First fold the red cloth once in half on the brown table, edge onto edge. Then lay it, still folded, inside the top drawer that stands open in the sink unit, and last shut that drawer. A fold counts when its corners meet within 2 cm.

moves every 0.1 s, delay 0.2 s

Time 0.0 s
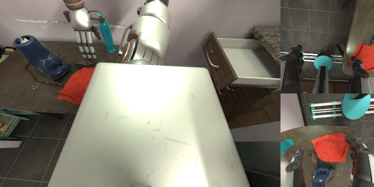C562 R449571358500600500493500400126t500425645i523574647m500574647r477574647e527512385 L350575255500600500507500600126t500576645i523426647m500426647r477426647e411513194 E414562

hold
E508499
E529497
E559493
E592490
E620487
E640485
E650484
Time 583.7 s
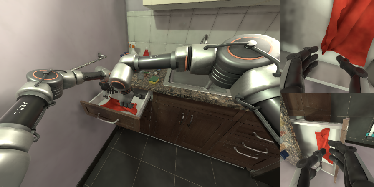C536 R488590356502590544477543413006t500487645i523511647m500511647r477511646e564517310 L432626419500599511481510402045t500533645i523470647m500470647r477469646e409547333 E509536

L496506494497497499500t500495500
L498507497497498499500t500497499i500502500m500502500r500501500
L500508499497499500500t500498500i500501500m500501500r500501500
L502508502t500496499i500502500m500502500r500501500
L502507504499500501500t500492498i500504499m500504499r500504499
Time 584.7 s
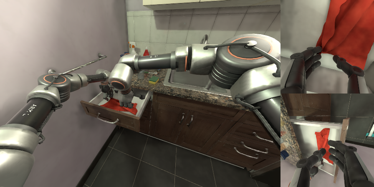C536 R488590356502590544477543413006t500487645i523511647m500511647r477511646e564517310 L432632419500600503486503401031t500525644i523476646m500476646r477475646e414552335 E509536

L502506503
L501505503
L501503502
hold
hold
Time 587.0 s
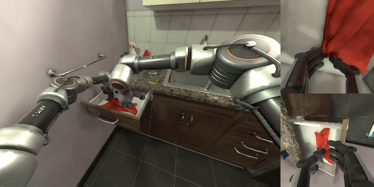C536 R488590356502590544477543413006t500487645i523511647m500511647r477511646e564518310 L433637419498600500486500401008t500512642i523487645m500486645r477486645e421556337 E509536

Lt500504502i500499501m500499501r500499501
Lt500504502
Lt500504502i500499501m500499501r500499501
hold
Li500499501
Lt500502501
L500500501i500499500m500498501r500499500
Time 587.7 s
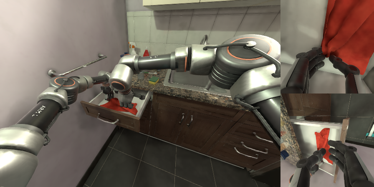C536 R488590356502590544477543413006t500487645i523511647m500511647r477511646e564518310 L433636419498600500486500401010t500515644i523488646m500487646r477486646e421556337 E509536

L500498502t500508501i500493501m500492501r500494501
L500496502t500516501i500484501m500484501r500485501
L501495502501500500500t500519500i500482500m500481500r500482500
L501495503502500500500t500516500i500484500m500485500r500485500
L500495503502500500500
L500495503502500500500t500505500
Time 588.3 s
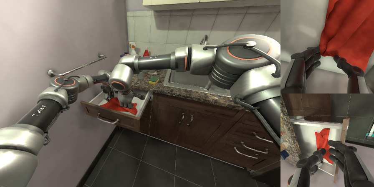C536 R488590356502590544477543413006t500487645i523511647m500511647r477511646e564518310 L433635420498600501486500401039t500529645i523473647m500472647r477472647e421556337 E509536

L500494503502500500500
L500493503503500499500
L500492502
L501490502502500500500
L501489503502500500500
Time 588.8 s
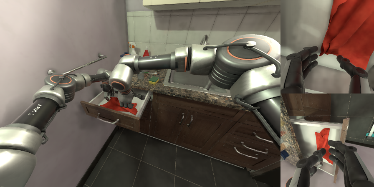C536 R488590356502590544477543413006t500487645i523511647m500511647r477511646e564518310 L433631421499600505486505401051t500535645i523467647m500466647r477466647e418553336 E509536

L500490503502500500500
L500491502502500500500
L500492500502500500500
L500494500502500500500
L500497500502500499500
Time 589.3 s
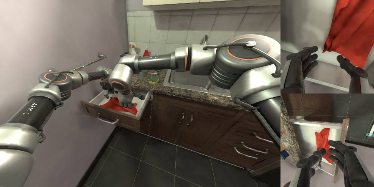C536 R488590356502590544477543413006t500487645i523511647m500511647r477511646e564518310 L433626423499600509486509401052t500535645i523467647m500466647r477466647e416550336 E509536

L500499500
hold
hold
L500501500499500500500t500499500i500502500m500501500r500501500
L499503500498500500500t500495500i500506500m500505500r500505500
L498505500498500500500
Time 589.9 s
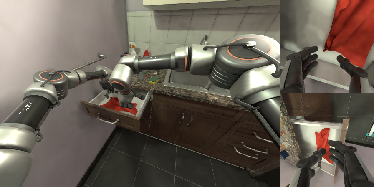C536 R488590356502590544477543413006t500487645i523511647m500511647r477511646e564518310 L433625423499599511486511402052t500535645i523467647m500466647r477466647e414549335 E509536

L498506499497500501500t500495500i500506500m500505500r500505500
L498507499496500501500t500495500i500505500m500505500r500505500
L498507499496500500500t500499500i500501500m500501500r500501500
L499508499496500500500t500495499i500503499m500502499r500503499
L500508499497500501500t500498500i500501500m500502500r500502500
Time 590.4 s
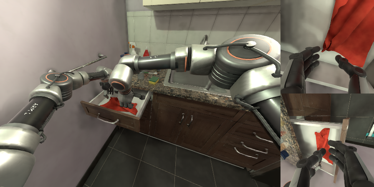C536 R488590356502590544477543413006t500487645i523511647m500511647r477511646e564518310 L432628422499600505486505401040t500530645i523474647m500472647r477472647e419552336 E509536

L500508498497500501500t500496499i500503499
L500508498497500501500t500492498i500505499m500504499r500504499
L501507499t500499500i500501500m500500501r500501500
L502507499i500498500m500501500
L502506499
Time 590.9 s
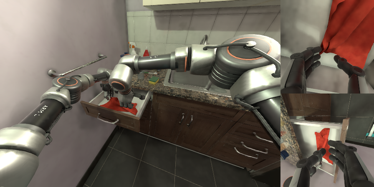C536 R488590356502590544477543413006t500487645i523511647m500511647r477511646e564518310 L432632421498600499486499401032t500525644i523478646m500475646r477476646e425557338 E509536

L502505499
L504504499
L505504498e501497501
L504503498
L503503499
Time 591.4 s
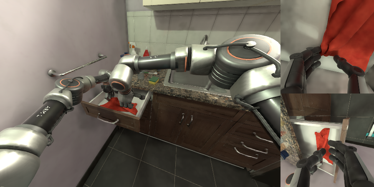C536 R488590356502590544477543413006t500487645i523511647m500511647r477511646e564518310 L434635421498600499486499401033t500526645i523475646m500475646r477475647e425558338 E509536

L502503499501500499500
L501502499
hold
L500500500
hold
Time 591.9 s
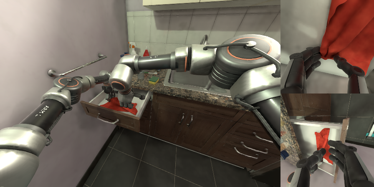C536 R488590356502590544477543413006t500487645i523511647m500511647r477511646e564518310 L435636420498600500486500401033t500526645i523475646m500475646r477475647e424557337 E509536

hold
L500501499t500496500i500504500m500504500r500505500
L499501498
L499500498i500504500m500504500r500505500
L499500497t500496500i500504500m500504500r500504500
L499500497t500500501i500499500m500500501r500501500
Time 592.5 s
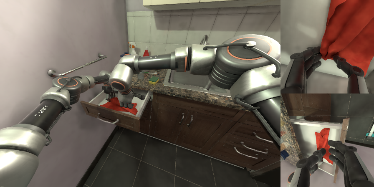C536 R488590356502590544477543413006t500487645i523511647m500511647r477511646e564518310 L435636419498600500486500401028t500524645i523478646m500478646r477479647e422556337 E509536

L500500497t500495499i500502500m500502500r500503500
Lt500490497i500505499m500505499r500505499
Lt500487496i500507499m500507498r500507498
Lt500489496i500507498m500507498r500506498
Lt500494498i500504499
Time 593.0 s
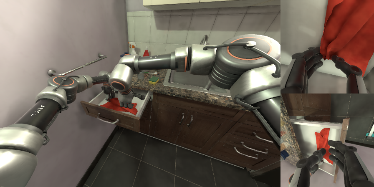C536 R488590356502590544477543413006t500487645i523511647m500511647r477511646e564518310 L435636418498600500486500401020t500519644i523480646m500481647r477483646e420555337 E509536

Lt500499500i500502500m500502500r500502500
Lt500503502i500500501m500500501r500500501
Lt500504502i500499501r500499501
Lt500504502m500499501r500499501
Lt500503502
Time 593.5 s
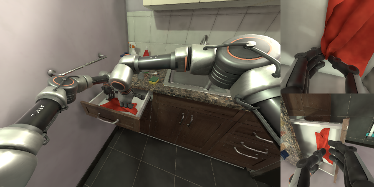C536 R488590356502590544477543413006t500487645i523511647m500511647r477511646e564518310 L435636418498600500486500401006t500510641i523486645m500487645r477488645e420555337 E509536

Lt500503502r500499501
hold
hold
L500498501i500499501
L500496502t500504500i500497501m500497500r500497500
L500495502t500511501i500489501m500489501r500489501
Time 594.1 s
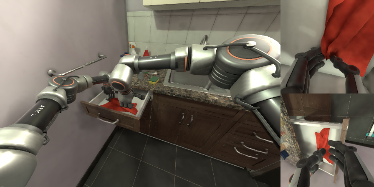C536 R488590356502590544477543413006t500487645i523511647m500511647r477511646e564518310 L435636418498600500486500401012t500515644i523485646m500486646r477487646e420555337 E509536

L499496503501500500500t500518500i500483500m500483500r500482500
L499496503502500500500t500518500i500484500m500483500r500482500
L499495503503500500500t500513500
L499494503
L499492504502500500500
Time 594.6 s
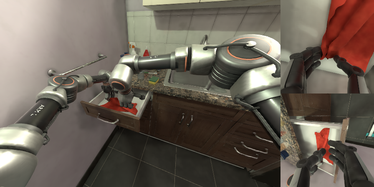C536 R488590356502590544477543413006t500487645i523511647m500511647r477511646e564518310 L434634420498600502486501401039t500529645i523471647m500472647r477472647e420554337 E509536

L500491504502500500500i500499500
L499490503502500500500
L499490503502500500500
L499490503503500500500
L499490502
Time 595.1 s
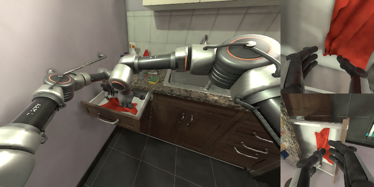C536 R488590356502590544477543413006t500487645i523511647m500511647r477511646e564518310 L434629422498600506486506401052t500535645i523467647m500466647r477466647e418551336 E509536

L499491501502500499500
L499494501502500499500
L499496500502500500500
L499498500
hold
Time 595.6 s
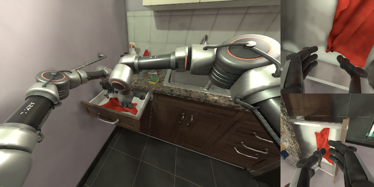C536 R488590356502590544477543413006t500487645i523511647m500511647r477511646e564518310 L433625423499599510486510402052t500536645i523467647m500466647r477466647e414548335 E509536

hold
hold
R496506491505498500500 L502495497501500500500
R492513482511495499500 L504489493502501501500e489485495
R488518475515493499500 L506483490502501502500e489480493
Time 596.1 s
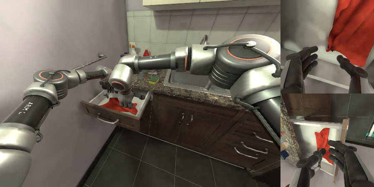C536 R487591355501589546478546414006t500487645i523511647m500511647r477511646e564517309 L434624422499599511486511402052t500536645i523467647m500466647r477466647e412547334 E509536

R486522471517492499500 L507479488502501502500
R485527470518492499500 L509478488503502502500
R486532473518492499500e463508496 L510478487503502502500
R488536478517492498500e471531507 L511477487502501502500
R490539483516493499500e478549514 L512477488502501502500
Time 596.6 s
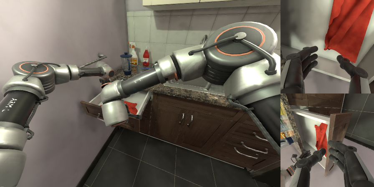C536 R480602343495572569489569428006t500487645i523511647m500511647r477511646e553512306 L437614417495599517483516403052t500536645i523467647m500466647r477466647e407538331 E509536

R492541488514494500500e482555514 L513479489502502501500
R494540492512495499500e486555511 L513480488502502501500
R497536497509497499500e497552510 L511481488502501501500
R500531503507498500500e504547508 L511483489502501502500
R503524509504498500500e512537507 L511487490501502502500
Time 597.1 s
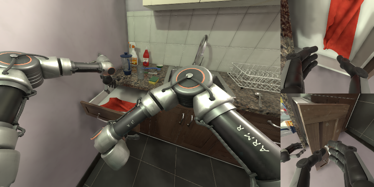C536 R475623336486552584498585448006t500487645i523511647m500511647r477511646e542536312 L444602410493597522479520404052t500536645i523467647m500466647r477466647e403529327 E509536

R505519512502499499500e510523504 L511490491501502501500
R506514512e507513502 L509491493502501501500e500492497
R504510510e504507502 L506493494501501501500
R503506506
L501500499500500500500
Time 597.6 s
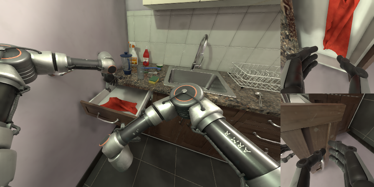C536 R477634341485547587500588452006t500487645i523511647m500511647r477511646e546553315 L449595405491596525476522406052t500536645i523466647m500466647r477466647e402523325 E509536

hold
hold
R501499504
R503499510
R505500515
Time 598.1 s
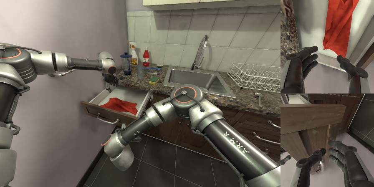C536 R478635342485547587500588452006t500487645i523511647m500511647r477511646e547554315 L450595405491596525476523406052t500536645i523467647m500466647r477466647e402523325 E509536

R508500519
R510500525
R512501532i500500499e513497503
R514501536e514496503
R514500537t500498501e517495502
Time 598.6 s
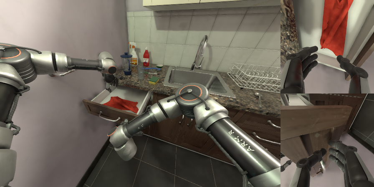C536 R481635353485547587500588452005t500488644i523511647m500511647r477511646e552552317 L450595405491596525476523406052t500536645i523466647m500466647r477466647e402523325 E509536

R515500538i500499500e516497502
R515500538e513499502
R515500539e513498501
R515500539t500497501e511499501
R515500538t500496501
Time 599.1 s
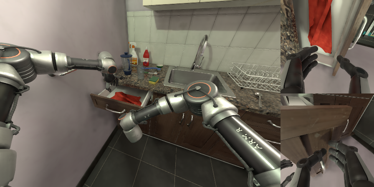C536 R488634372485547587500588452005t500489644i523511646m500511647r477511646e560551317 L450595405491596525476523406052t500536645i523467647m500466647r477466647e402523325 E509536

R515500538t500496502
R515500538
R516500539t500496502e505504501
R515500538e502503500
R515500537e501505501
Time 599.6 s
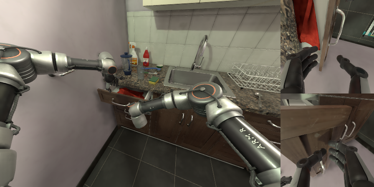C536 R496635392485547587500588452005t500488645i523511646m500511647r477511646e564553318 L450595405491596525476523406052t500536645i523466647m500466647r477466647e402523325 E509536

R514500535t500495502e499506501
R513500533e498507500
R512500529e499507500
R511499526t500495502e498506500
R509499522e497506500
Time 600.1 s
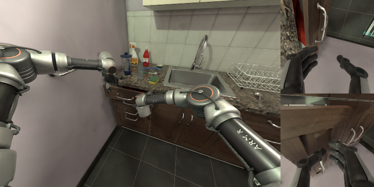C536 R502635409485547587500588452006t500488645i523511646m500511647r477511646e563556318 L450595405491596525476523406052t500536645i523466647m500466647r477466647e402523324 E509536

R508499520e495507499 Le500499500
R507499516t500495502e495507500
R506500512e496503499
R503501507e498502499
hold
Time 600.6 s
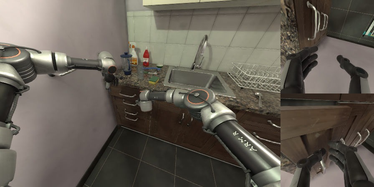C536 R506634418485547587500588452006t500487645i523511646m500511647r477511646e561559318 L450595405491596525476522405052t500536645i523466647m500466647r477466647e402523325 E509536

Rt500495501
hold
R501500502t500496501
R501500503
R502500506e502505499
R503500508e503510500
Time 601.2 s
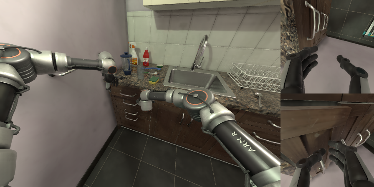C536 R506634419485547587500588452007t500487645i523511646m500511647r477511646e561559317 L450595405491596525476523406052t500536645i523466647m500466647r477466647e402523325 E509536

R504501510
R505501512
R505501512
R505501511
R504500510
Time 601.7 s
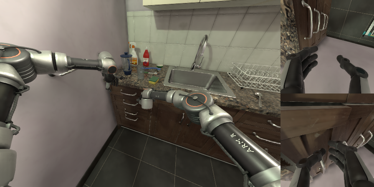C536 R508634424485547587500588452007t500487645i523511646m500511647r477511646e561563317 L450595405491596525476523406052t500536645i523466647m500466647r477466647e402523325 E509536

R503500508
R501500505t500502499
Rt500503499
R501500502
hold
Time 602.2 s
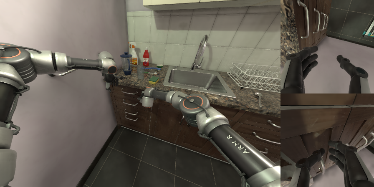C536 R509634427485547587500588452008t500486645i523511646m500511647r477511646e559566317 L450595405491596525476523406052t500536645i523466647m500466647r477466647e402523325 E509536

Rt500501500
hold
R500500499t500497500i500503500m500502499r500503500
R499500494t500490500i500509500m500508499r500509500
R497500487t500485500i500514500m500514500r500514500
R496499480t500484500i500515500m500515500r500515500
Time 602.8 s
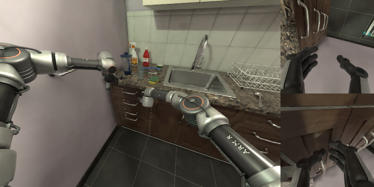C536 R509634427485547587500588452007t500487645i523512646m500512647r477512646e559566317 L450595405491596525476522405052t500536645i523466647m500466647r477466647e402523324 E509536

R495498475t500489500
R495496473
R494495470e514483501
R495492467e513481501
R496490465e514483501
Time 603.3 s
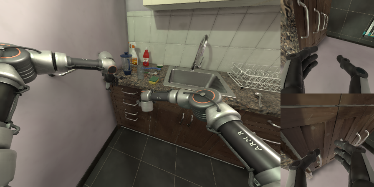C536 R506633413485547587500588452039t500471645i523528646m500528646r477528646e568558318 L450595405491596525476522405052t500536645i523466647m500466647r477466647e402523324 E509536

R496488464e514482499
R497485465e511480499
R497486466e509484499
R498487469e508484498
R498489474e506486498
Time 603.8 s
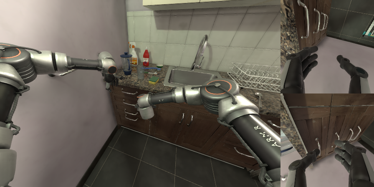C536 R504626393485547587499588452040t500471645i523528646m500528646r477528646e575547317 L450595405491596525476522406052t500536645i523466647m500466647r477466647e402523324 E509536

R498492479e503491499
R499496488e502494499
hold
hold
hold
